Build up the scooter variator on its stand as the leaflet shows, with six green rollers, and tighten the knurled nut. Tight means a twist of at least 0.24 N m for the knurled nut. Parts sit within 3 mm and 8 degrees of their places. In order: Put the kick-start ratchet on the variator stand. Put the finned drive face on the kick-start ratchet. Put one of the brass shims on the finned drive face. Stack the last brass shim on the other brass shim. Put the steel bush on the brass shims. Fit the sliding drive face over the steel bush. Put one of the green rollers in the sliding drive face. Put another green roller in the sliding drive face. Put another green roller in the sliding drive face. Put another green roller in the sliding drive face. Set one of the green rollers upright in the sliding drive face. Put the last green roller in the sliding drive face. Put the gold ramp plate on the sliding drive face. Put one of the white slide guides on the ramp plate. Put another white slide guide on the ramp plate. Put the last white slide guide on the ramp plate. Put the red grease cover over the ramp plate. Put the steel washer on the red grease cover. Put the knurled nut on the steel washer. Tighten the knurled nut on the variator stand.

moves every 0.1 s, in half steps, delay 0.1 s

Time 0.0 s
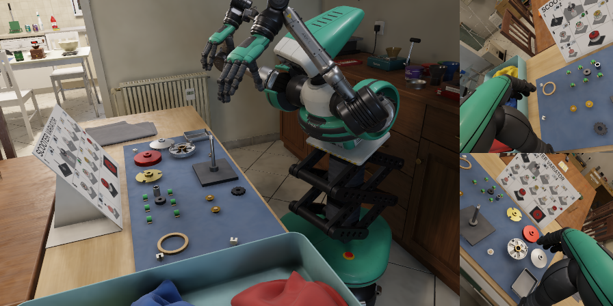C525 R490563572500600500415500447096t515488623i521606624m504606625r487607622l472604602e493572646 L504560467500600500584500554096t515512623i521394624m504394625r487393622l472396602e576575456

hold
R502492501 L502492501
R505478503499500502500e505482503 L505476503499500502500e507478504
R507462504e510464507 L507458504e510462509
R509448504e511452505 L508442506e507452514
R508446503e503456495 L507444504499500502500e498458518
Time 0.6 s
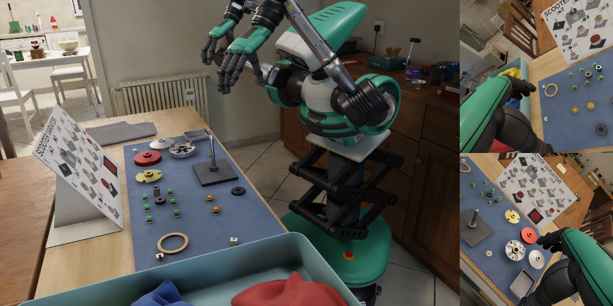C525 R491557573499600499415499447096t515488623i521606624m504606625r487607622l472604602e494568646 L505553467499600500585501553096t515512623i521394624m504394625r487393622l472396602e577570457

R500450500500500500500e502460494 L502452501e498460518
R497458498e506462499 L497460498e502460516
R498466499e506466502 L498464499e503466514
R500464500e504468501 L500464500e501466513
R502464501e504468501 L500464500e503466514
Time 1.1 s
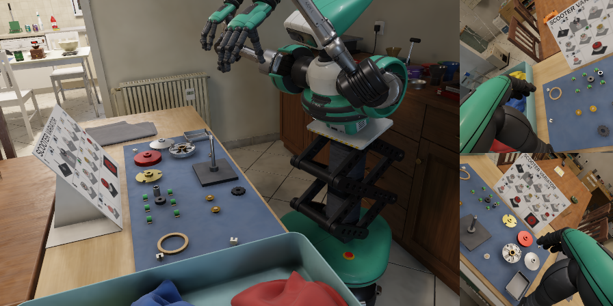C525 R491545573499600499415499447096t515488623i521606624m504606625r487607622l472604602e496557645 L505541467498600500585502553096t515512623i521394624m504394625r487393622l472396602e577559462

R500468500e506468502 L500468500e503468514
R498462499e507462500 L498462499e500462517
R498460499e507460500 L497462498501500498500e499462519
R497464498e508464503 L497468498e500468517
R495478497501500498500e508470506 L497480498e500478514
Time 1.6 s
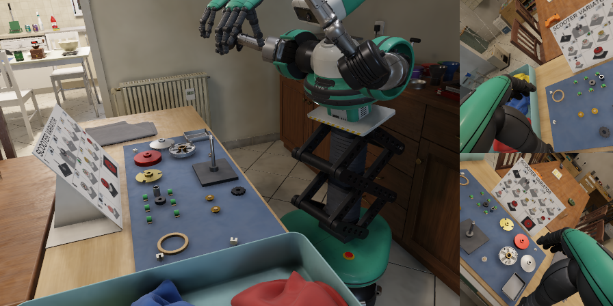C525 R491535573499600499415499447096t515488623i521606624m504606625r487607622l472604602e497547645 L505531467499600500585501553096t515512623i521394624m504394625r487393622l472396602e578549466

R495492497 L495494497e497492508
L497504498e492504504
Le494508501
R498496499 L500494500500500500500
hold
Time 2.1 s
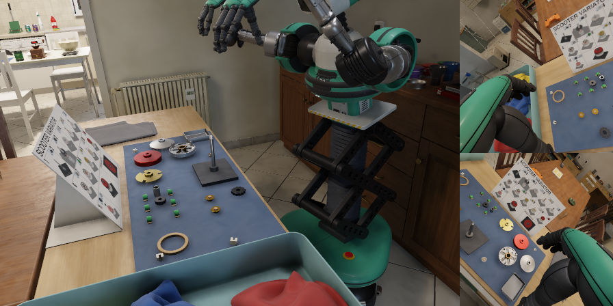C525 R490533572500600500415500447096t515488623i521606624m504606625r487607622l472604602e498544645 L504530466499600501585500553096t515512623i521394624m504394625r487393622l472396602e577548468

L503496502
B502499500
B507498500
B514496500
B520495500
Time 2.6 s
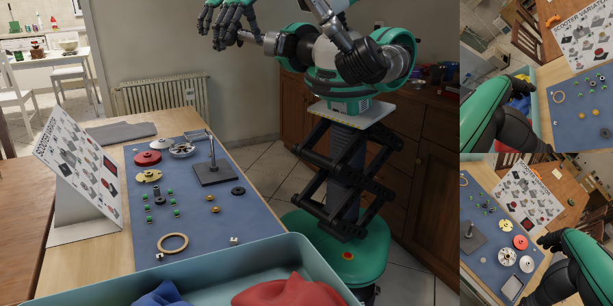C525 R489533572499600500415499447096t515488623i521606624m504606625r487607622l472604602e497544645 L503529466499600500584501553096t515512623i521394624m504394625r487393622l472396602e576547468

B526493500
B530492500
B533491500
B535491500
B536491500
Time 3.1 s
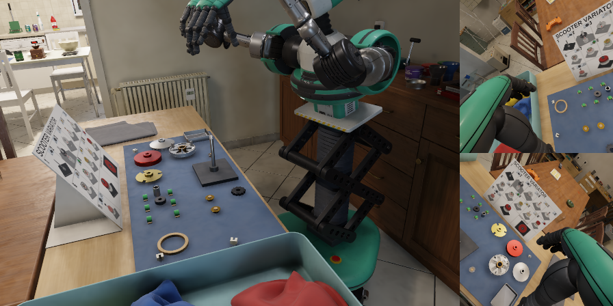C525 R473533567500600500415499447096t515488623i521606624m504606625r487607622l472604602e483544641 L487530461499600500584500554096t515512623i521394624m504394625r487393622l472396602e562547464

B535491500
B534491500
B532491500
B528493500
B522494500
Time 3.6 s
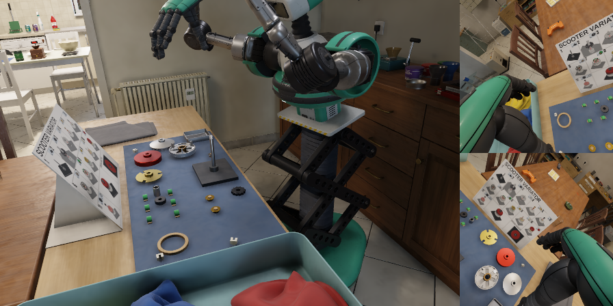C525 R455533562500600500415500447096t515488623i521606624m504606625r487607622l472604602e465544635 L469530456499600501584500554096t515512623i521394624m504394625r487393622l472396602e544547458

B516496500
B510497500
hold
hold
hold
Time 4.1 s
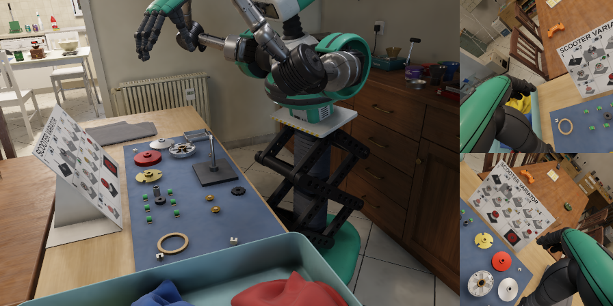C525 R449533560500600500415500447096t515488623i521606624m504606625r487607622l472604602e458544633 L463530454500600501584500553096t515512623i521394624m504394625r487393622l472396602e536547456

hold
hold
hold
hold
hold
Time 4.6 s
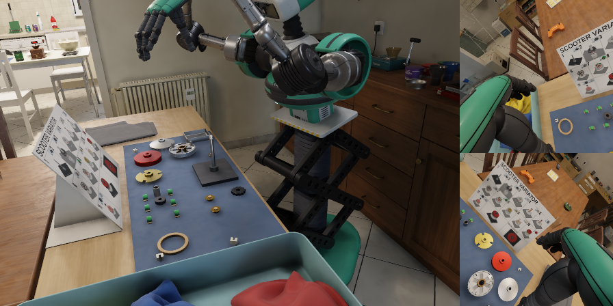C525 R450533560500600500415500447096t515488623i521606624m504606625r487607622l472604602e458544633 L463530454499600500584500554096t515512623i521394624m504394625r487393622l472396602e537547456

hold
Li499500500m500508500r500502501
L500500500i497500500m500530494r500525500l501510505
Li495500500m501553474r501555484l504540505
Li495500500m502550454r502558458l507562483
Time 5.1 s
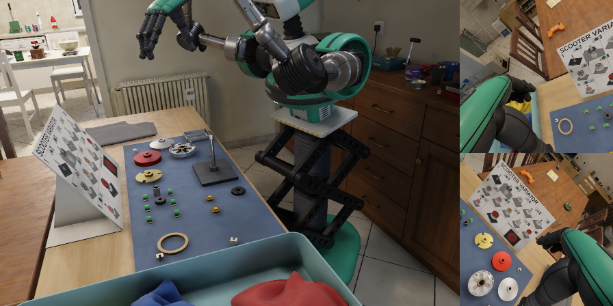C525 R450533560500600500415499447096t515488623i521606624m504606625r487607622l472604602e458544633 L463530454499600500584500553092t515512623i519394624m504416622r487411623l473402606e537547456

Lm502528458r502536446l506550456
Lm501508476r501512464l503522457
Lr501501486l500502475
Lr500500497l500500494
Lr500500498l501500498
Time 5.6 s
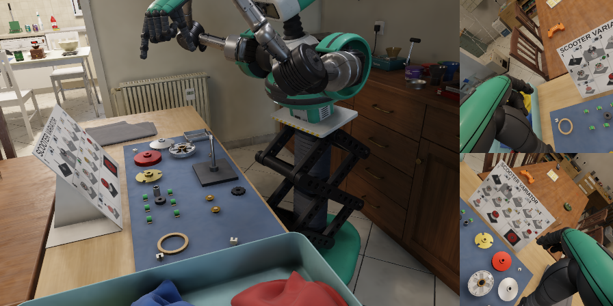C525 R450533560500600500415499447096t515488623i521606624m504606625r487607622l472604602e458544633 L463530454499600500584500554072t515512623i515395624m506456575r490460568l478461562e537547456

Ll501500498
L502500501t500498501i500508502l500499498
L507514504502502501500t500493502i500513502e509512490
L513536509503502502500t500488501i500516501e527524475
L524568514507504504500t500487501i500512500e557542454
L535598519511508505500i500510500e585550442
L542618524513510506500i500505500e597562445
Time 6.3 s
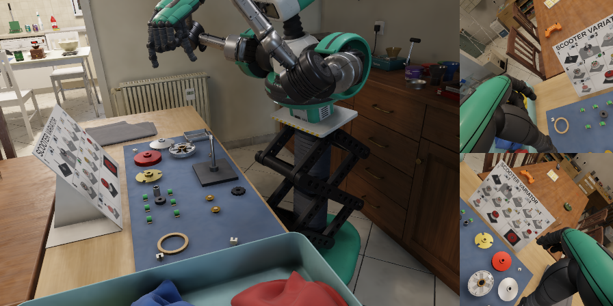C525 R450533560500600500415499447096t515488623i521606624m504606625r487607622l472604602e458543633 L466537456497600502585501552052t515501626i515412625m506456575r490460566l478461560e543552450

L544626527516510506500t500496498i500503500e596574458
L545628530516510506500t500492499
L545628530516510506500t500493500i501510499m500500499r500500499l501500499
L545626530516510506500t500499500i500501500r500499500
L546626529516510506500t500497500i500501500e603562502
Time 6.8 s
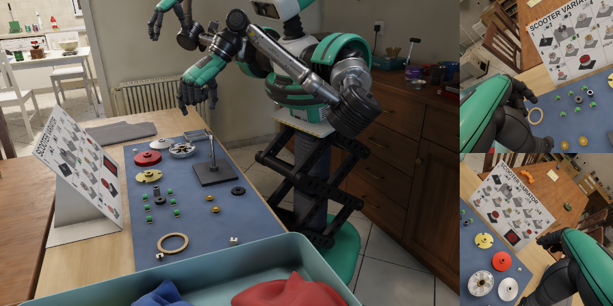C525 R450533560500600500415499447096t515488623i521606624m504606625r487607622l472604602e458544633 L477570463492599514589501545037t515490624i515420625m506456574r490460566l479461560e568571440

L544628527514510505500t500499500i500495500r500500501e604546507
L544628527514510505500i500497500m500500501
L544628527514510505500
L544626527516510506500
L543620526514510505500
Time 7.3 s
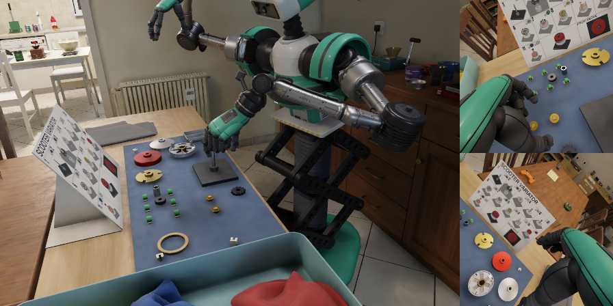C525 R450533560500600500415500447096t515488623i521606624m504606625r487607622l472604602e458544633 L488604471489596527593500537037t515489624i515418625m506456574r490460566l479461559e595581442

L541612525512508503500
L532588521509506504500
L520558513508504503500
L508530506
L504510501
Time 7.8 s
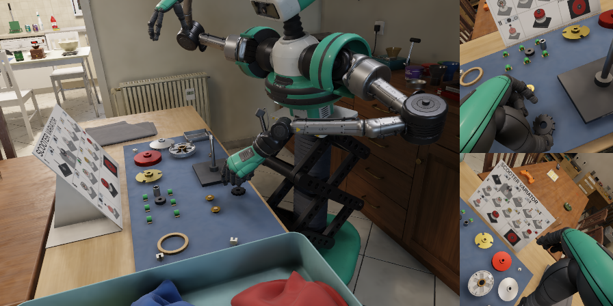C525 R450533560500600500415499447096t515488623i521606624m504606625r487607622l472604602e458544633 L497630477488592537595500530037t515489624i515418625m506456575r490460566l479461559e608578445

hold
L500498500
hold
R500500500 L498504499
L498508499
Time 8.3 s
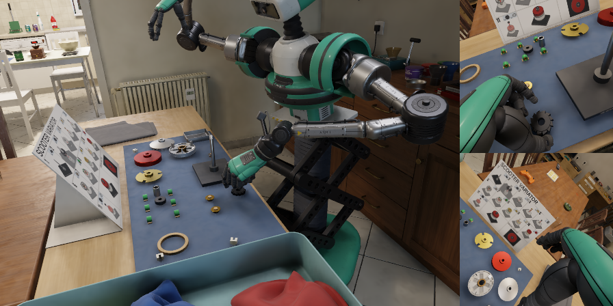C525 R450533560500600500415499447096t515488623i521606624m504606625r487607622l472604602e458544633 L497631477488592537595500530037t515489624i515418625m506456575r490460566l479461559e609578445

L498510499
L498510499
L498512499
L498512499
L500512500
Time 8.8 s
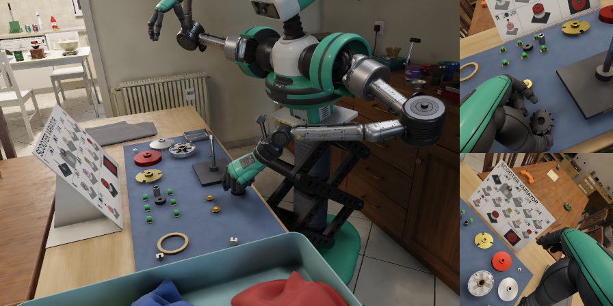C525 R450533560500600500415499447096t515488623i521606624m504606625r487607622l472604602e458544633 L497634477488592537595500530037t515489624i515418625m506456575r490460566l479461559e608580446

L500510500
L500510500
L500508500
L500508500
L501510498
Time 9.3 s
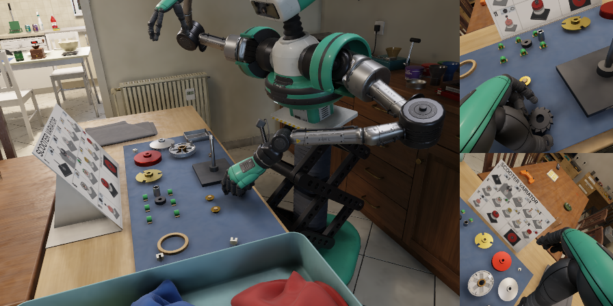C525 R450533560500600500415499447096t515488623i521606624m504606625r487607622l472604602e458544633 L496637477488592537595500530037t515489624i515418625m506456575r490460566l479461559e608582446

L500500500
hold
Li499500500
hold
hold
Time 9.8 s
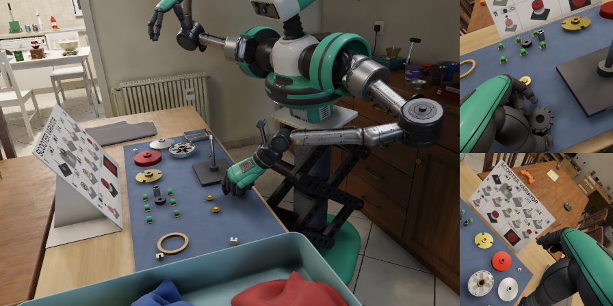C525 R450533560500600500415499447096t515488623i521606624m504606625r487607622l472604602e458544633 L496637477488592537595500530037t515489624i515418625m506456575r490460566l479461559e608582446

hold
L501500498t500496500i500505500
Lt500490500i500510500
L503500499t500489500i500512500
Lt500490500i500507500
Lt500496499i501505499m500500499r500500499
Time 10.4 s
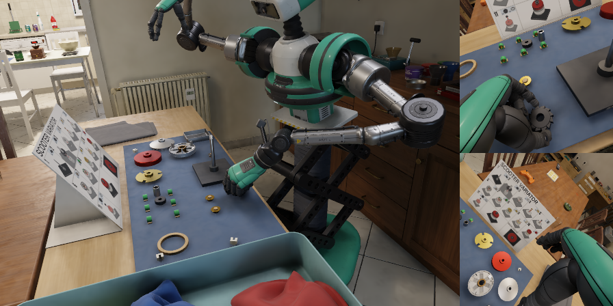C525 R450533560500600500415499447096t515488623i521606624m504606625r487607622l472604602e458544633 L497637477488592537595500530026t516481625i515425626m506456575r490460566l479461559e608581446

Lt500491498i501512498m500500497r500500497l500500498
Lt500489497i501514497
Lt500490498i501511498m500500497r500500497l501500497
Lt501492499i501509499m500500497r500500497
L500496500t501495499i501505499m500500497r500500497l501500498
L500492500m500500497r500500497l500500498
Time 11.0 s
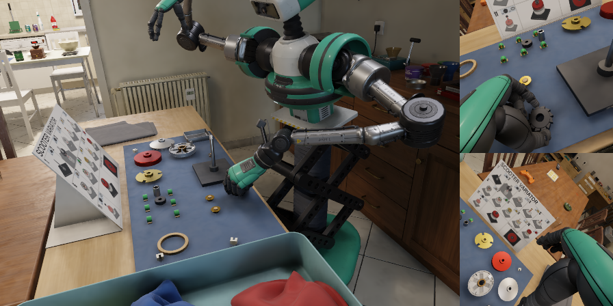C525 R450533560500600500415499447096t515488623i521606624m504606625r487607622l472604602e458544633 L497637477488592537595500530025t515481624i515426625m506456570r490460562l479461556e608581446

L499482502m500500497r500500497l500500498
L494464508i500506499m500500497r500499498l500499498
L488446518t500492499i500508499m500500497r500499498l500499498
L478432536500502500500t501491499i501510499m500500497
L467420553t501489498i501511498m500499498r500499498l500499499
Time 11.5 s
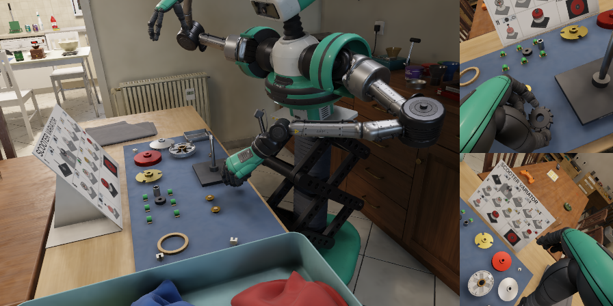C525 R450533560500600500415499447096t515488623i521606624m504606625r487607622l472604602e458544633 L495628479488592537595500530025t515481624i515426625m506456565r490459558l479460553e607581445

L457414563t501487498i501513497m500499498l500499499
L454412568t501486498i501514497
L456414569i502513497r499499499l500499499
L461420565
L469438549r500499499
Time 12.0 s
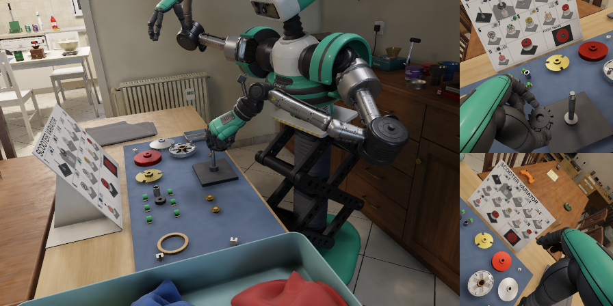C525 R450533560500600500415499447096t515488623i521606624m504606625r487607622l472604602e458544633 L484606496489592537596500529025t515481624i515427625m506455563r490458556l478458551e586592445

L480460533e443496502
L492480516
hold
hold
hold
L495502511
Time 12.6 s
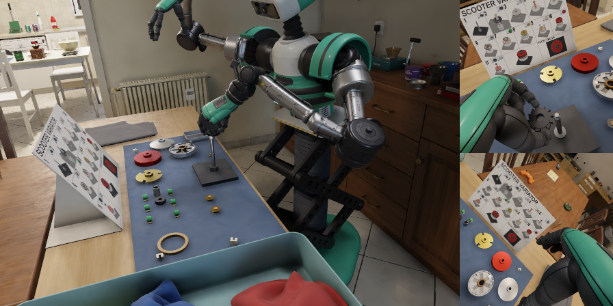C525 R450533560500600500415499447096t515488623i521606624m504606625r487607622l472604602e458544633 L481599502489592537596500529025t515481624i515427625m506455563r490458556l478458551e573592446

L490504525
L488506533
L487508530
L492510519
L499514509
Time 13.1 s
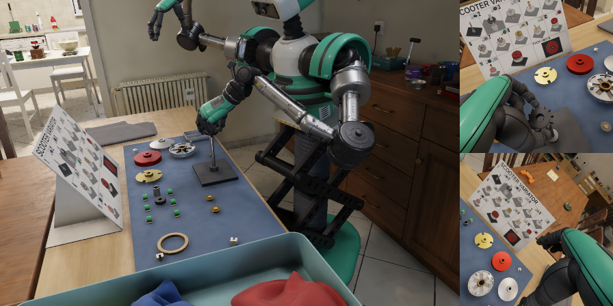C525 R450533560500600500415499447096t515488623i521606624m504606625r487607622l472604602e458544633 L478600508489592537596500529025t515481624i515427625m506455563r490458556l478458551e567594448

L502518501
L500522500
L500520500
L500514500
hold
